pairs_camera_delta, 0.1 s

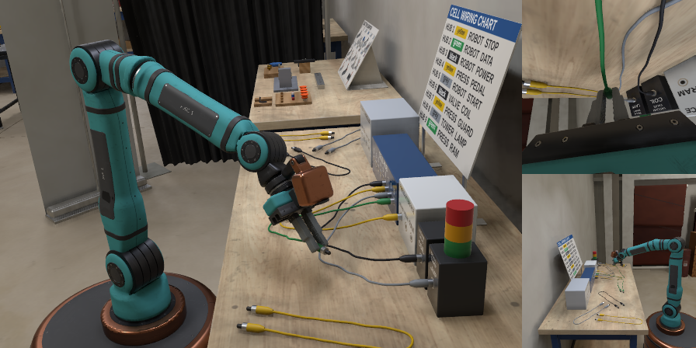R 112 138 1076, 49 83 -27, 78 -29 56, 13. Base. Camera 608, -8 -93 -37

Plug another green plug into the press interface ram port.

position x=+21 y=-14 z=+10 rotation rx=-0.8 ry=-10.7 rz=-4.1 grip=-13 | base forward=+0 left=+0 turn_left=+0.0
